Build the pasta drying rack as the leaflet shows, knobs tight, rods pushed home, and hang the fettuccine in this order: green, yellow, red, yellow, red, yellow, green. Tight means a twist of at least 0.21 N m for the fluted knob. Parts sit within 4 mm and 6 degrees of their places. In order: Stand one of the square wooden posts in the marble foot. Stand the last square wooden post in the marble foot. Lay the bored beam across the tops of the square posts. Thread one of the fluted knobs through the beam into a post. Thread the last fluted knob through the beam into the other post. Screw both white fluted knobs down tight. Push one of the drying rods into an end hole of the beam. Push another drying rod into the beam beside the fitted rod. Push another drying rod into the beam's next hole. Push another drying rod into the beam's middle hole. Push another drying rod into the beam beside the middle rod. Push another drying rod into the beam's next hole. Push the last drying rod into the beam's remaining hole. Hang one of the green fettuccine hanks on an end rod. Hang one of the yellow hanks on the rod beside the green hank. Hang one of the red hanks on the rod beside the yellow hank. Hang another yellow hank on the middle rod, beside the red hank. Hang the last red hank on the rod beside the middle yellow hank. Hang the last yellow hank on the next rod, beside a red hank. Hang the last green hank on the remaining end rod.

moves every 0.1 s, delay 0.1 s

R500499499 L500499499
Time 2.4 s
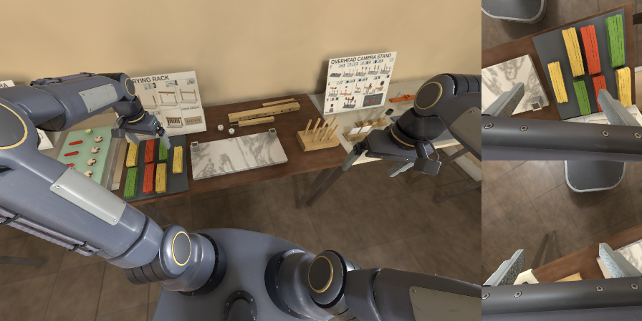C557 R591603310500600500401500515110e584532233 L423625349499600500401499515110e429535278

B503498503
B512494511
B523488523
B534483533
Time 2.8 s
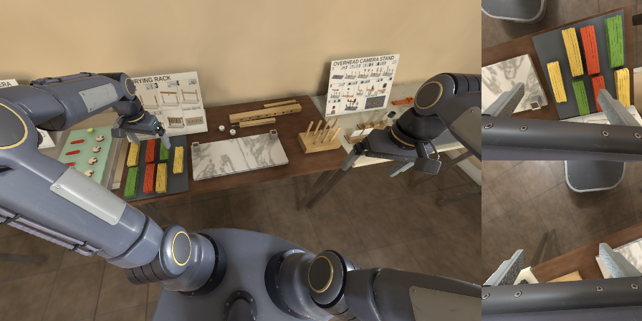C557 R591603311500600501401500515110e584532232 L424625350499600500401499515110e429535279

B544479541
B551475548
R501501501 B554474552
B556473554
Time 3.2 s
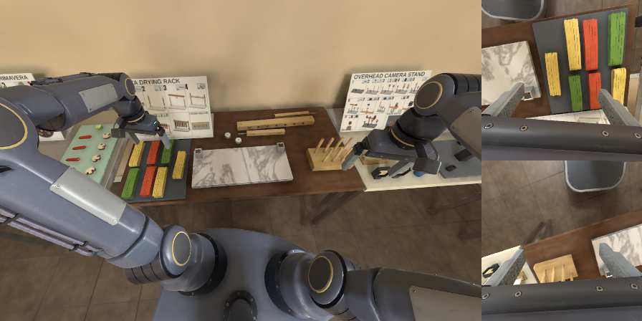C557 R591603310500600500401500515110e582532229 L423625349499600500401499515110e428535277

B557473555
B552475550
B546478544
B538482537
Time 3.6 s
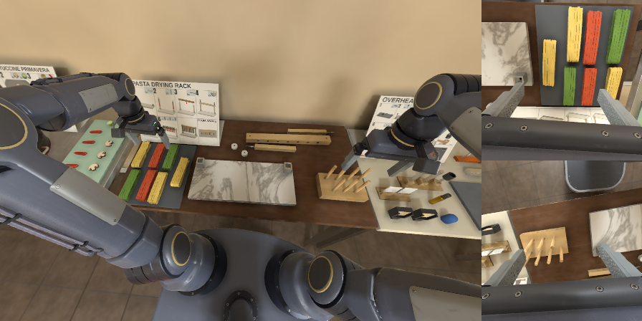C557 R591604310500600500401500515110e582532229 L423625349499600499401499515110e428535277

B528486527
B516491516
hold
hold
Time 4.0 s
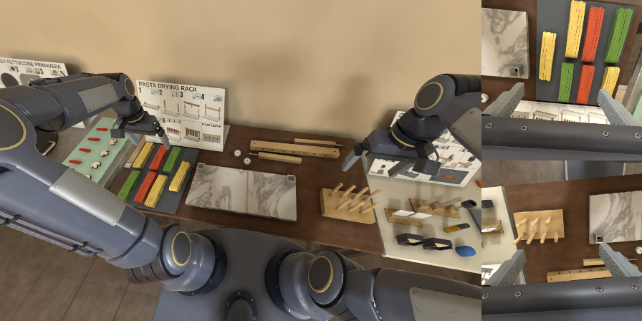C557 R590604310500600500401500515110e583532231 L423625348499600499401499515110e428535277

hold
hold
hold
hold
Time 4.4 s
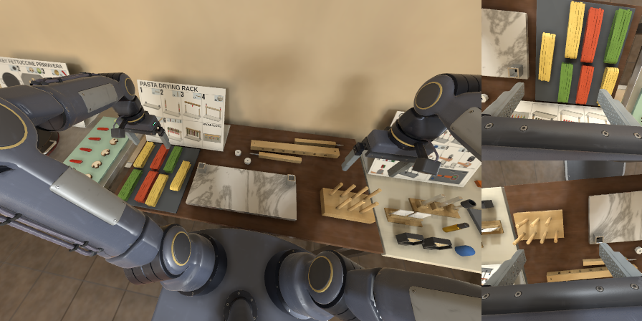C557 R591603310500600500401500515110e584532233 L423625349499600499401499515110e429535278

hold
R496505504500497499460 L495494497
R491513512499493497460 L489487495
R485521521498487493460 L482478492
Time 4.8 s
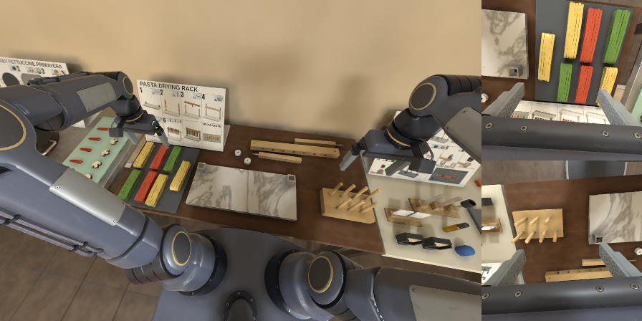C557 R590605312501600500401501512110e585532234 L422624349499600500401499515110e429535278

R481527528497481490500 L476471489
R479530531496476489460 L472467487
R479530531494473488460 L469465486
R481527528493472488471 L469464486
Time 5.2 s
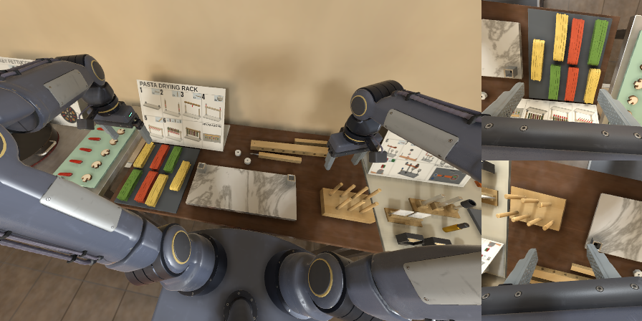C557 R581617324517599497403516480066e590534252 L411611344499600500401499515110e429533271

R482525527491472487500 L470464487
R483524526489473487500 L472467487
R483524527488473488500 L475471489
R483524527486473488500 L482478492
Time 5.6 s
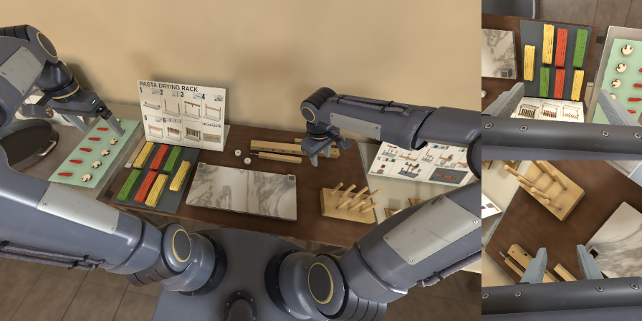C557 R573629336537593493424526440044e590540277 L399596339499600500401499515110e430533267

R483524526485475488500 L489487494
R481525527484476489500 L495494496
R480526529483476489500 L499497498
R478529532482478490500
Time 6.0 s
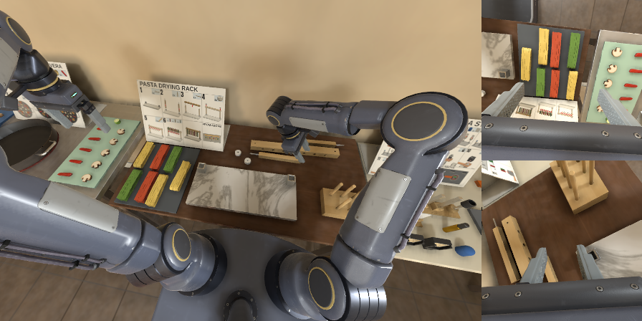C557 R567638347554584490452520414044e580552300 L394592337499600500401499515110e430533267

R478531533483482491500
R479533533488487493500
R481535533494492496500
R485537531498496499500
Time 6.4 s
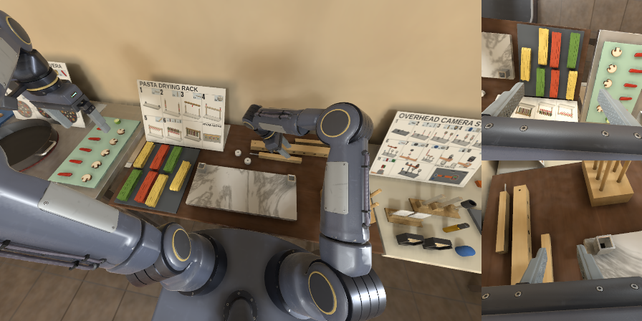C557 R556654363569572487481501402044e563571318 L394592337499600500401499515110e430533267

R489536527e480544517
R497529518
R504520508
R505509502
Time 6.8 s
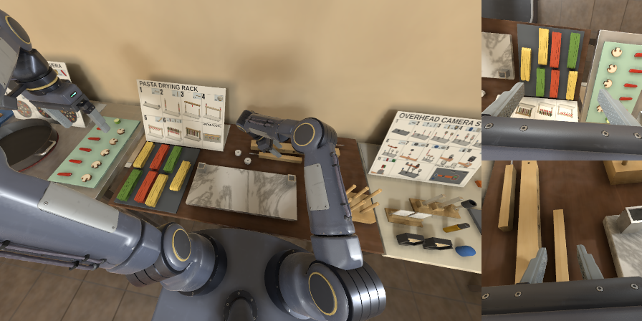C557 R552668373569571488483499401044e553588325 L394591337499600499401499515110e430533266

hold
R501499499500500500500
R501499499
hold
hold
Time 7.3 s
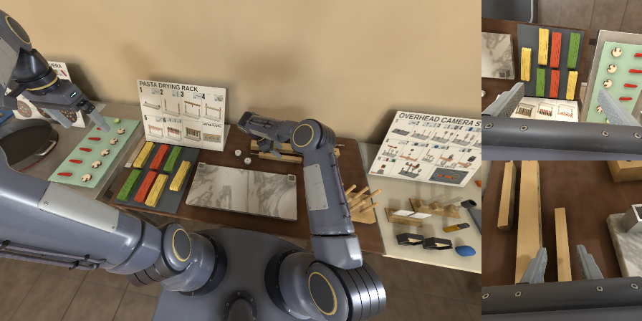C557 R552669373569571488483500401044e553590326 L394591337499600500401499515110e430533267

hold
R501499498
R502498498 L502498498
hold
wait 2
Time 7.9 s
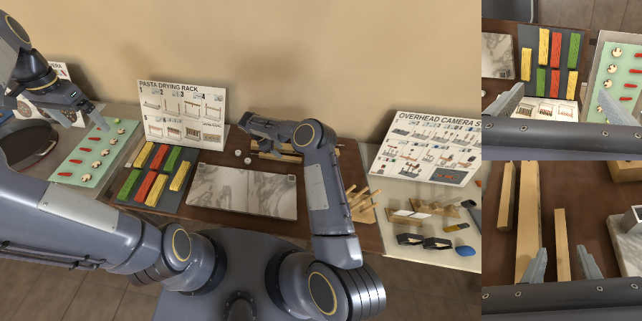C557 R553669373569571488483500401044e554589326 L395591336499600500401499515110e430533266

R505504498
R510510497
R515515497
R517517497
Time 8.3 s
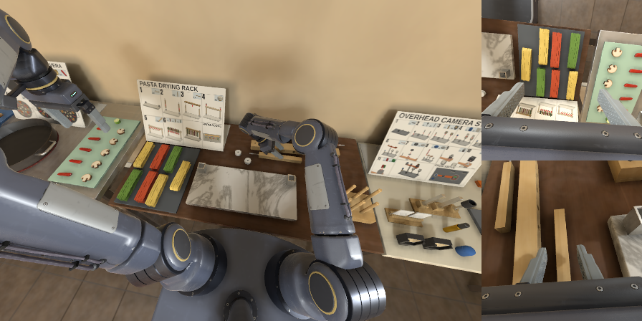C557 R555671373569571488483500401044e555590326 L395591336499600499401499515110e430533266

R517516496
R514513496
R510508497 L501499498
R507505498
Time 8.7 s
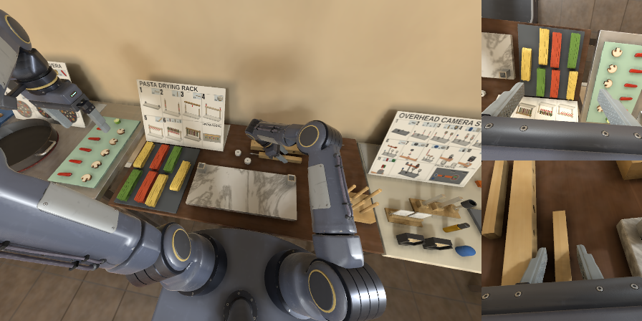C557 R561678372569571488483500401044e559592327 L395591336499600499401499515110e430533266

R504502499
hold
hold
R500500499500500500467
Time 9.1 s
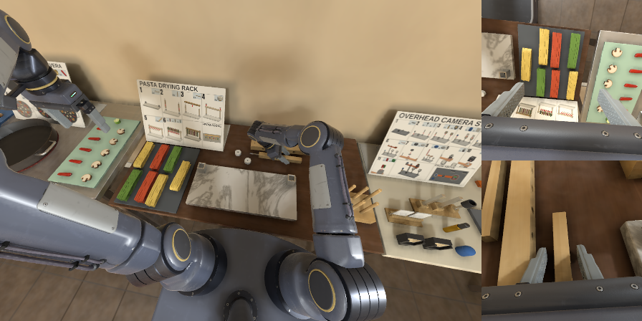C557 R563679372569571488483500401044e560592327 L395591336499600499401499515110e430533266

hold
hold
hold
R501499499
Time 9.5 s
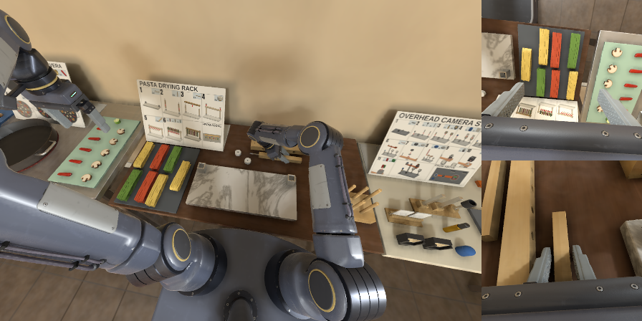C557 R563680372569571488483500401024e560593327 L395591336499600499401499515110e430533266

hold
R501498499
R501493499
R501486499
R500479499
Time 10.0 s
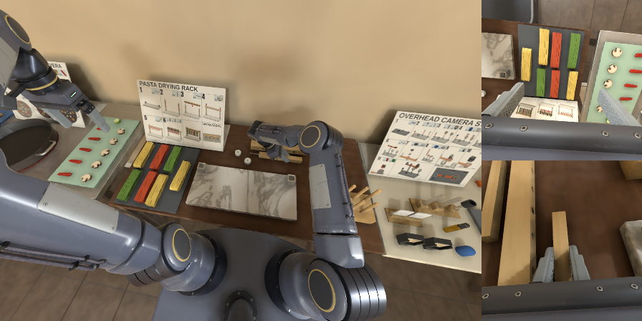C557 R563679372569571488483500401022e560592327 L395591336499600499401499515110e430533266

R500475499
R500480499
R501486499
R501493499
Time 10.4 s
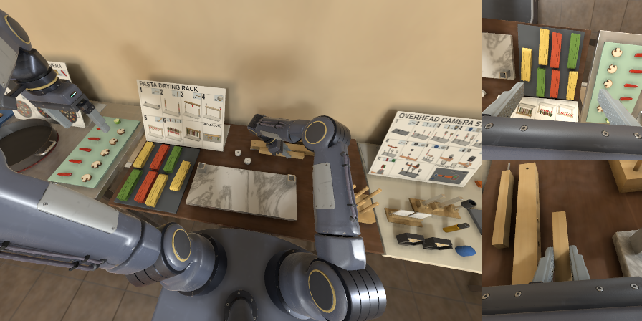C557 R563670372569571488483500401021e561586325 L395591336499600500401499515110e430533266

hold
hold
hold
R500490499501501505500
R499479498502500510500e521481492
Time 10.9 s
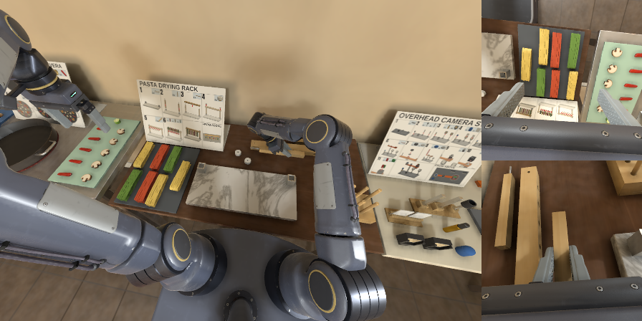C557 R563668372569571488483500401021e561585325 L395591336499600499401499515110e430533266

R498468497503500519500
R496463494504500527500
R495463491505500531500
R496466487505500532500
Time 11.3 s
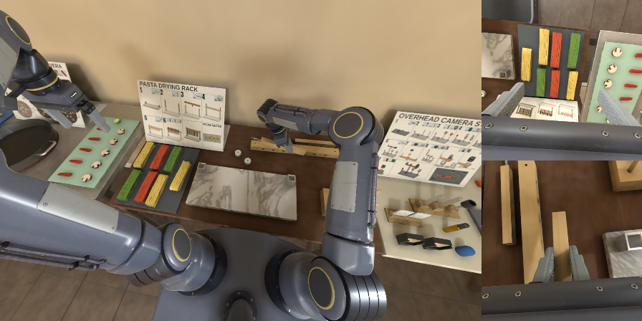C557 R561657371548587491483499401021e575573318 L395591336499600499401499515110e430533266

R496471482505500532500
R497475478505500533500
R498482473505500533500e554493455
R498488469505500533500
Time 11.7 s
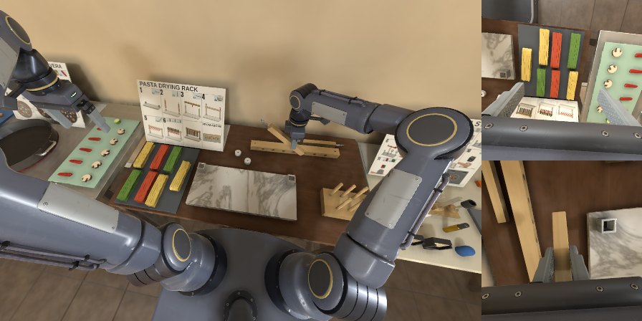C557 R559645365509600498484499401021e597561301 L395591336499600499401499515110e430533266

R499493464505499534500
R499498463505499533500
R500506462505500532500
R501512464505500529500
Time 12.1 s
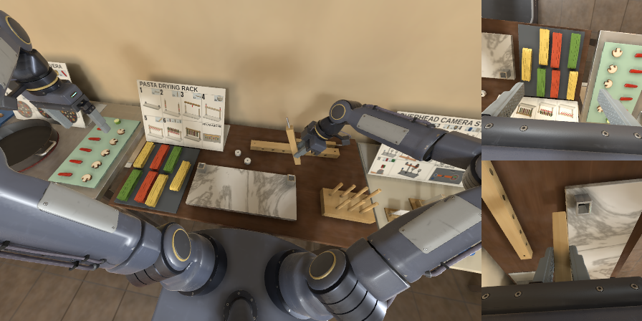C557 R558641350456590505486499401021e618563280 L395591336499600499401499515110e430533267

R501514475503500521500
R500514488502500512500
R499509496501500506500
hold
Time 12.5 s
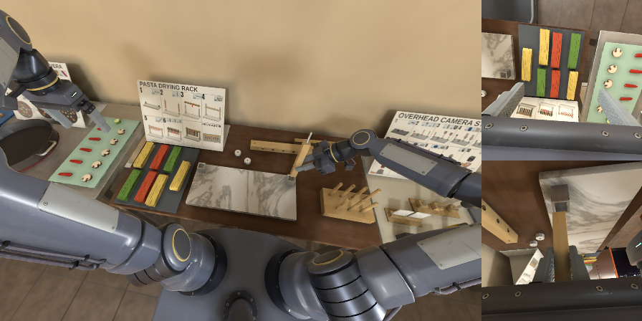C557 R559646339431571510486500401021e631575268 L394591337499600500401499515110e430533267

R499500499
hold
hold
hold
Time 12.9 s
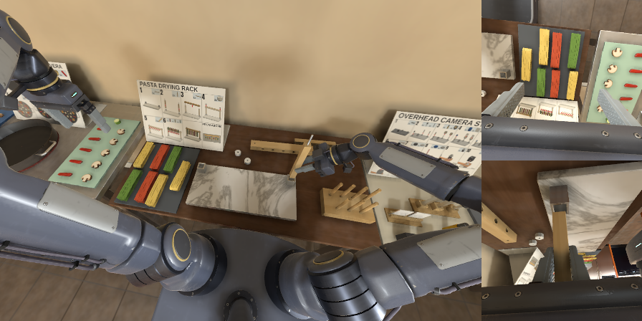C557 R558647339429570510486499401021e632577268 L395591337499600500401499515110e430533267

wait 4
R499503498
R499507497
R499508497
R500508498
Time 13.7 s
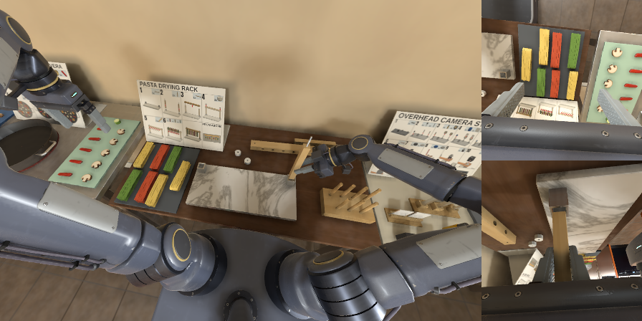C557 R558649339429570510486500401021e632578268 L395591337499600500401499515110e430533267

R500507499
R500507499
R499508499
R500506499
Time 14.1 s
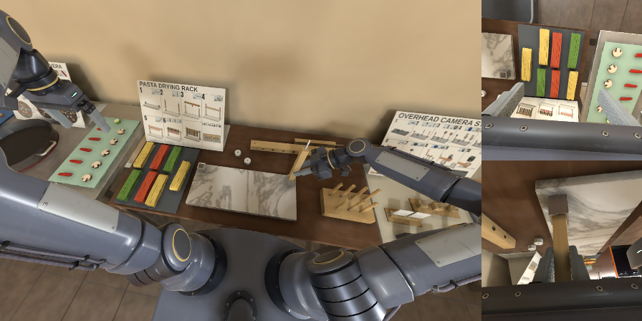C557 R558653338430570510486499401021e633579269 L395591337499600500401499515110e430533267

R500503499
hold
hold
hold
R499506499
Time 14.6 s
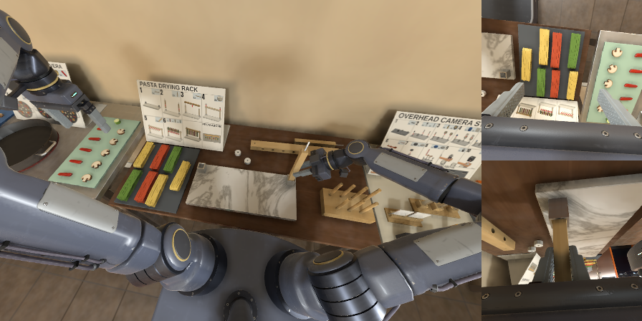C557 R558654338430570510486500401021e633581269 L395591337499600500401499515110e430533267

R499512499
R500512499e503511503
R499510499e503510502
R499508499e502507502
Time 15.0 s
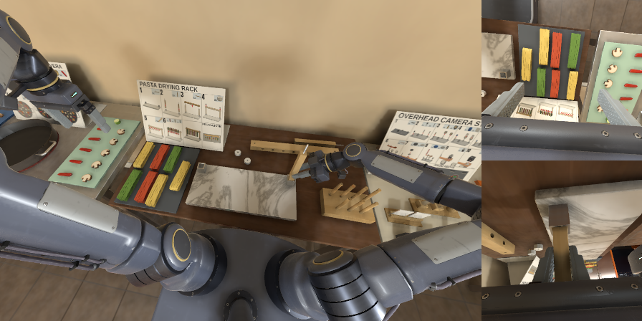C557 R558658338430570510486500401021e634583271 L395591337499600500401499515110e430533267

R499505499500500500523e501504502
hold
hold
hold
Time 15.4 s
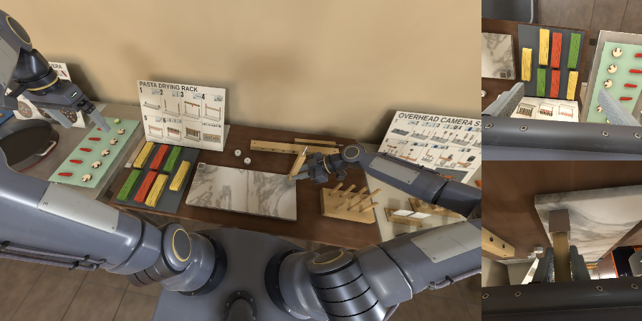C557 R558661338430570510486500401030e634585271 L395591337499600500401499515110e430533267

hold
hold
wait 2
R507493498
R514486497
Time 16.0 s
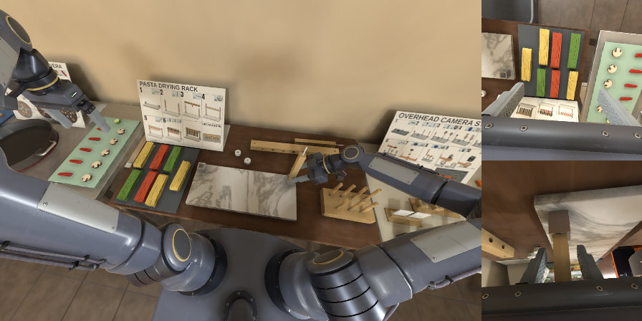C557 R558661338430570510486499401044e634585271 L395591337499600500401499515110e430533267

R519480496
R520476494
R515477487
R506479478
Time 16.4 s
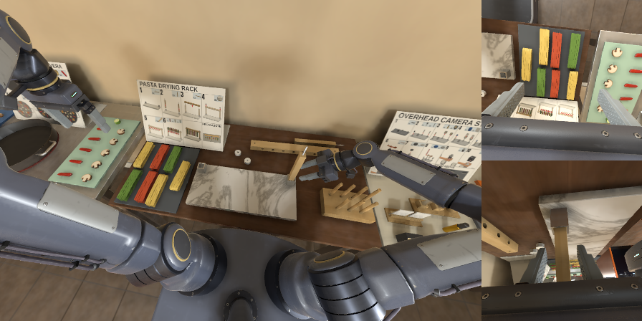C557 R565653337430570510486500401044e635581265 L395591337499600500401499515110e430533267

R495482469
R488484464
R489487470
R494491481
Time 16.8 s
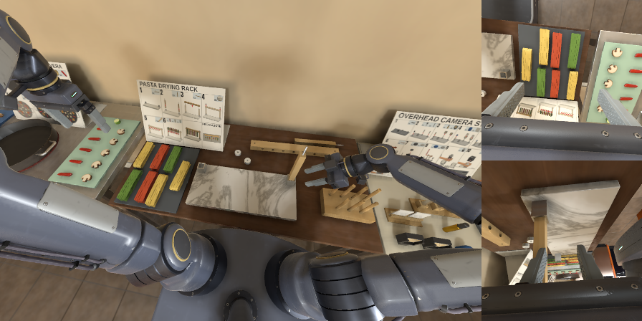C557 R565645325430570510485500401044e633572252 L395591337499600499401499515110e430533267

R498495491
R499498496
hold
hold
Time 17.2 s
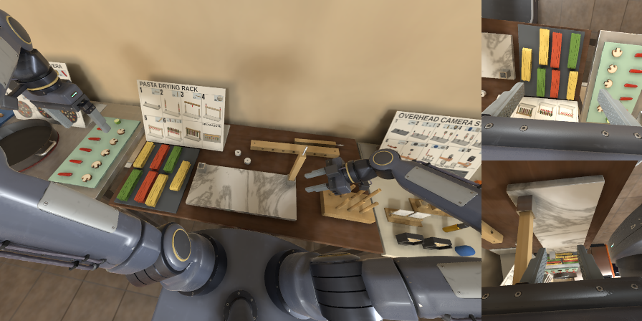C557 R563643320430570510486500401044e631569248 L395591337499600499401499515110e430533267

B500499500
B500490500
B500476501
B501466501
B501467501
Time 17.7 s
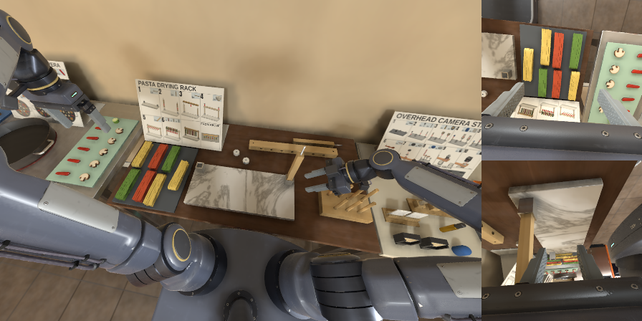C557 R564642320430571510486499401044e633569248 L395592337500600499401500515110e432533267

B500478501
hold
hold
hold
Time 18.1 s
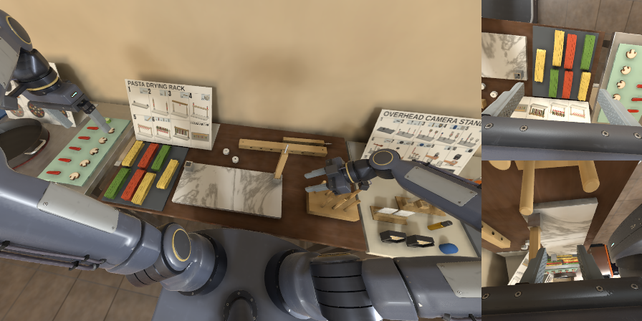C557 R563643320429570510486499401044e630569248 L394591337499600500401499515110e428533267

hold
hold
hold
hold
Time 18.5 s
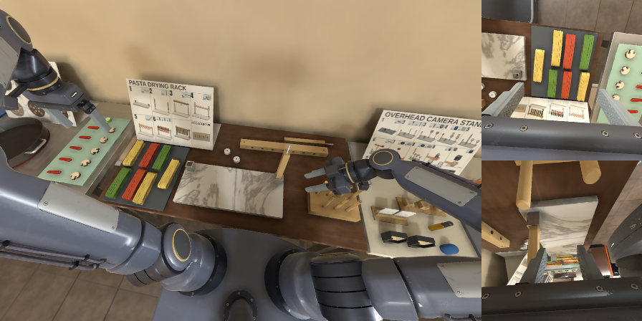C557 R563643320430570510486499401044e631569248 L395591337499600499401499515110e430533267

R503502508497504500490
R507505517492508501500
R510508526487514503500
R512509532482520503500
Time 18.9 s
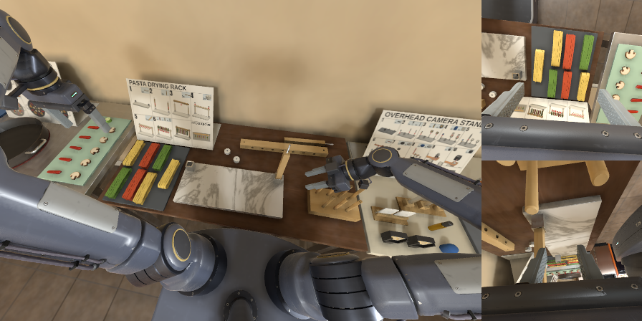C557 R565644324430570510480494402041e632570252 L395591337499600500401499515110e430533267

R513508532480522503500
R512507529479523503500
R512507527479523503500
R511506526479523504500
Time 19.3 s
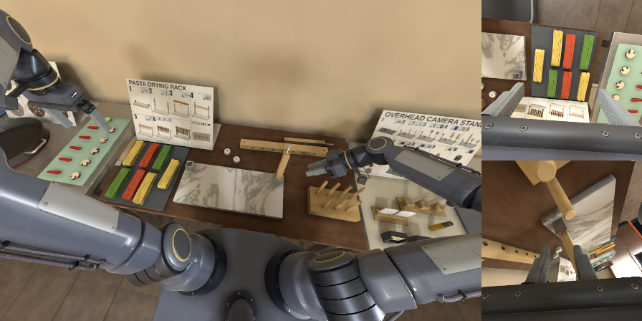C557 R570648337430570511452465419034e630571263 L395591337499600500401499515110e430533267

R511506525479524504500
R511506523479523504500
R510505522479523504500
R510505523479523504500
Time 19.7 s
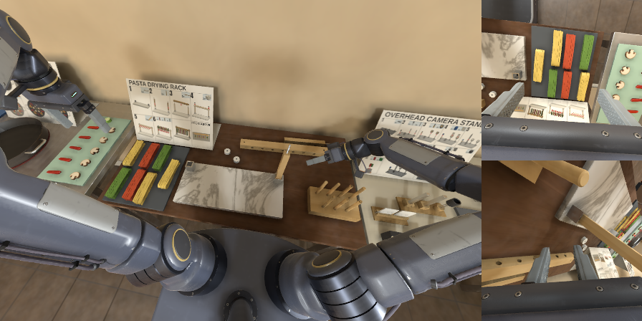C557 R575651349430570513433441455034e628572273 L395591337499600500401499515110e430533267

R510505522479524504500
R510505522479524505500
R509505521480523505500
R509505522479523505500
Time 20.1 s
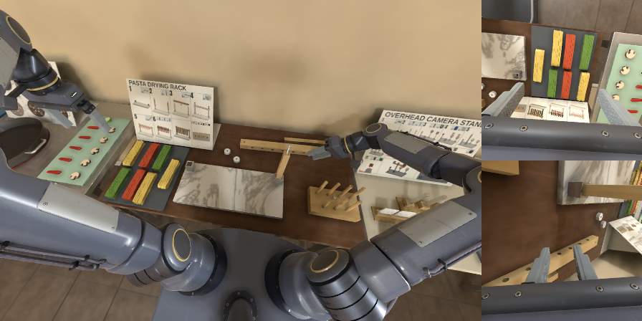C557 R579653359430570515429429501034e625574281 L395591337499600500401499515110e430533267

R509505522479523505500
R509505522479522505500
R509506522479523505500
R509506524479523505500e492514519
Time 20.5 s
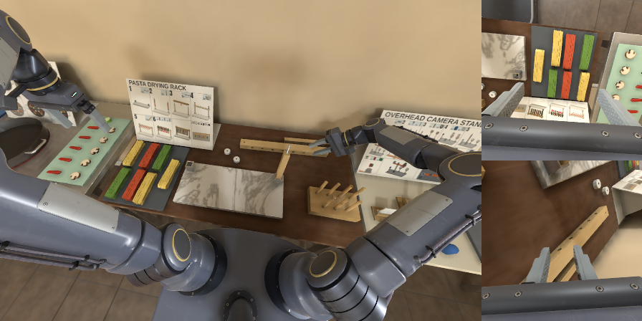C557 R583656369430570516443432546034e621577290 L395591336499600500401499515110e430533266

R510507525479523505500
R509508525480523505500
R508508527480523506500
R509510529479523506500
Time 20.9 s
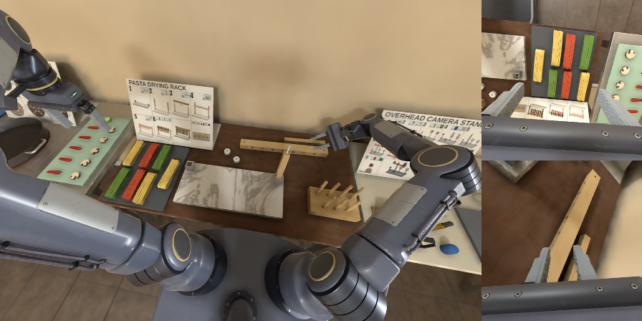C557 R587659380431570518469449581034e617584299 L395591336499600500401499515110e430533266

R507514530480522505500
R503516531482521505500
R498514522488515504500
R495512512493509502500
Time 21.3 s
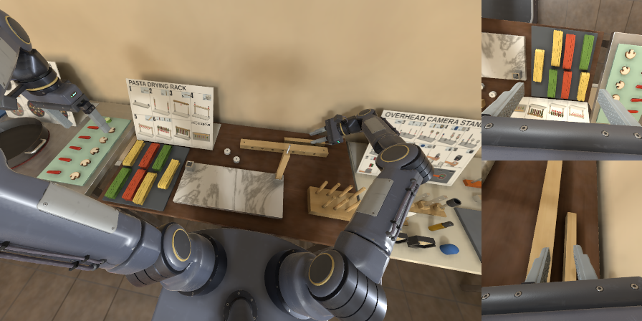C557 R590665393431570519503476597034e609598311 L395591336499600500401499515110e430533266

R496506505497504501500
hold
R500499499
R500499499500500500500
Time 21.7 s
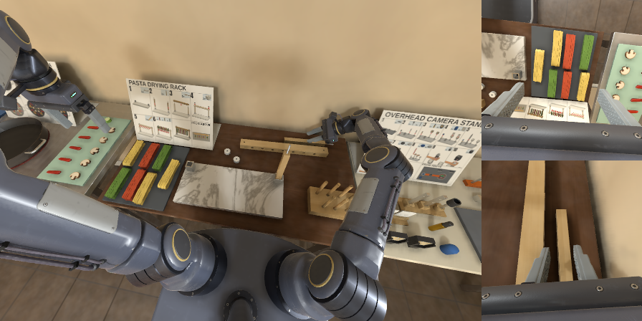C557 R588668397431570520511483598034e606603314 L395591336499600500401499515110e430533266

hold
hold
R495504500
R490510502
